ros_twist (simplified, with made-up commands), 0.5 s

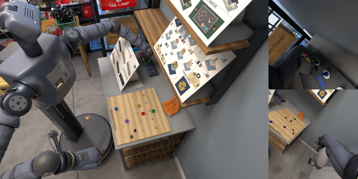R 441 -300 352, 0 0 -100, 76 64 0, 11, tips 17 28 107, 17 66 108, 6 43 74, -10 40 66, -21 39 60. L 448 649 57, 0 3 -100, 31 -95 -2, 27, tips 15 -26 124, 24 -68 126, 6 -67 126, -10 -40 66, -21 -39 59. Base. Camera 662 -400 1082, -19 55 -81, 95 31 -1

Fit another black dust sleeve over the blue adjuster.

right_twist: {linear: {x: 0.000, y: 0.000, z: 0.000}, angular: {x: 0.00, y: 0.00, z: 0.00}}
right_gripper: {position: 0.012}
right_thumb: {thumb_x: 0.000, thumb_y: 0.000, thumb_z: 0.000}
right_index: {index_x: 0.000, index_y: 0.000, index_z: 0.000}
right_middle: {middle_x: 0.000, middle_y: 0.000, middle_z: 0.000}
right_ring: {ring_x: 0.000, ring_y: 0.000, ring_z: 0.000}
right_little: {little_x: 0.000, little_y: 0.000, little_z: 0.000}
left_twist: {linear: {x: 0.015, y: -0.031, z: 0.069}, angular: {x: 0.00, y: 0.00, z: -0.07}}
left_gripper: {position: 0.028}
left_thumb: {thumb_x: 0.000, thumb_y: 0.000, thumb_z: 0.000}
left_index: {index_x: 0.000, index_y: 0.000, index_z: 0.000}
left_middle: {middle_x: 0.000, middle_y: 0.000, middle_z: 0.000}
left_ring: {ring_x: 0.000, ring_y: 0.000, ring_z: 0.000}
left_little: {little_x: 0.000, little_y: 0.000, little_z: 0.000}
cmd_vel: {linear: {x: 0.000, y: 0.000}, angular: {z: 0.000}}
